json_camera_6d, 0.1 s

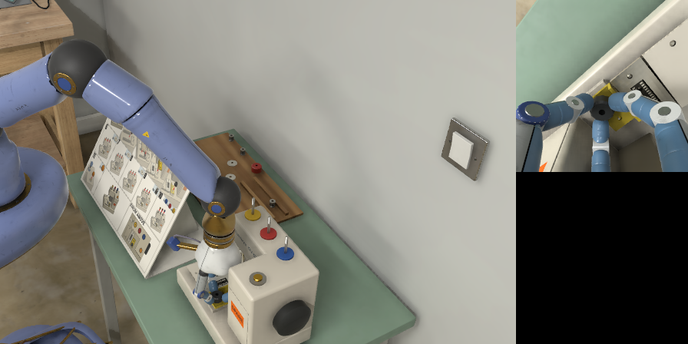R -84 248 1232, -7 81 58, 66 -40 63, 20, tips 0 -18 146, 16 7 146, -17 8 147. Base. Camera 1037, 4 -79 -61
{"arm": {"position": [-0.084, 0.248, 1.232], "rotation": [-0.746, -0.429, 0.509, 0.662, -0.401, 0.633], "gripper": 0.020, "thumb": [0.000, -0.018, 0.146], "index": [0.016, 0.007, 0.146], "middle": [-0.017, 0.008, 0.147]}, "base": [0.000, 0.000, 0.000]}

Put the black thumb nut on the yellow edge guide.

{"arm": {"position": [-0.083, 0.243, 1.230], "rotation": [-0.705, -0.455, 0.545, 0.708, -0.404, 0.579], "gripper": 0.023, "thumb": [0.000, -0.020, 0.146], "index": [0.016, 0.007, 0.146], "middle": [-0.018, 0.010, 0.147]}, "base": [0.000, 0.000, 0.000]}
